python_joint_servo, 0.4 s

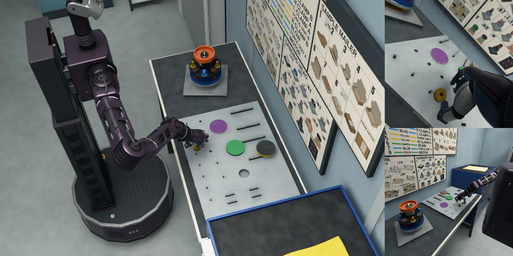R joints 87 89 -122 133 -154 44 -111, 362 -292 51, 0 1 -100, 100 6 0, 25, tips 13 13 90, 13 65 91, 5 36 62, -8 34 55, -18 33 50. Torso joints 592. Base. Camera 131 -1399 1577, 12 61 -78, 96 -28 -7
arm.servo_j([1.510, 1.557, -2.123, 2.326, -2.684, 0.775, -1.937])
arm.gripper.move(0.025)
arm.move_thumb(0.013, 0.013, 0.090)
arm.move_index(0.013, 0.065, 0.091)
arm.move_middle(0.005, 0.036, 0.062)
arm.move_ring(-0.008, 0.034, 0.055)
arm.move_little(-0.018, 0.033, 0.050)
torso.move(0.592)
base.move(0.000, 0.000, 0.000)

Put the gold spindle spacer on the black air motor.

arm.servo_j([1.504, 1.552, -2.126, 2.322, -2.696, 0.771, -1.926])
arm.gripper.move(0.028)
arm.move_thumb(0.013, 0.012, 0.091)
arm.move_index(0.013, 0.067, 0.091)
arm.move_middle(0.005, 0.037, 0.062)
arm.move_ring(-0.008, 0.034, 0.056)
